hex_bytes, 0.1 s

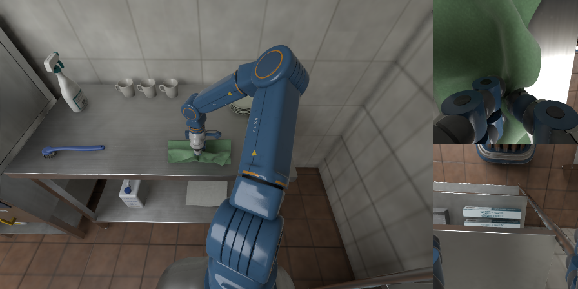R 399 534 -70, 0 100 0, 2 0 100, 115, tips 0 -72 116, 15 70 117, -15 70 117. L -73 674 506, 0 100 -4, -2 -4 -100, 0, tips 0 12 117, 16 -9 120, -15 -10 121. Camera 1635, 0 79 62, 100 0 0

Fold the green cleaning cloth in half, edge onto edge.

8008008008008008000008008008008008008008008008008027C07F3800800800FFF800800800800800800800800800
